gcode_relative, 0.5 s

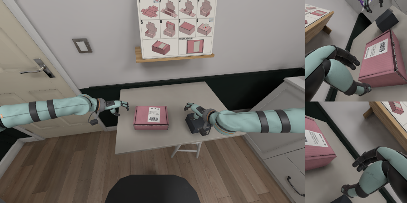R 454 -200 928, 31 14 -94, 85 39 34, 43, tips 13 11 104, 18 67 105, 3 67 105. L 468 166 928, 15 -25 -96, -50 81 -29, 43, tips 13 -11 105, 18 -67 105, 3 -67 106. Base. Head 0 42. Camera 129 0 1391, 67 0 -74, 0 -100 0

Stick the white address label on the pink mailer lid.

T1 G91 G1 X-0.1 Y0.3 Z0.1 A0.0 B0.0 C0.0 S43.1
T2 G91 G1 X-0.7 Y31.4 Z4.7 A1.3 B0.5 C2.7 S43.6
